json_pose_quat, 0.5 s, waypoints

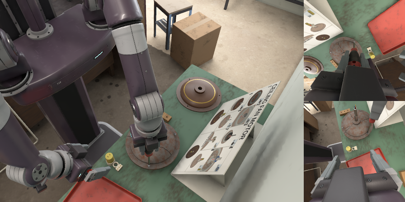R 369 -183 206, 4 58 -82, 100 -7 0, 94. L 472 -51 207, 0 0 -100, -58 -81 0, 33. Base. Camera 676 -288 865, -38 47 -80, 78 63 0
{"right": {"position": [0.369, -0.183, 0.206], "rotation": [0.206, -0.697, -0.650, -0.222], "gripper": 0.094}, "left": {"position": [0.472, -0.051, 0.207], "rotation": [0.000, -0.952, 0.305, 0.000], "gripper": 0.033}, "base": [0.000, 0.000, 0.000]}

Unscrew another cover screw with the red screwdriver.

{"left": {"position": [0.468, -0.053, 0.207], "rotation": [0.000, -0.763, 0.647, 0.000], "gripper": 0.023}}
